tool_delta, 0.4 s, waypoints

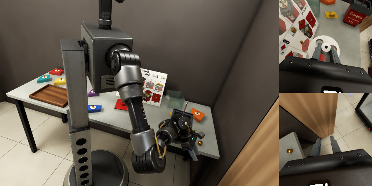R 383 678 542, 53 78 -33, -53 0 -85, 32. L 31 677 1146, 75 65 -14, -18 -1 -98, 27. Base. Camera 841, 7 52 85, 99 -13 0

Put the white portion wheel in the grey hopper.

R500500501 L637562544477524511473 B500500500
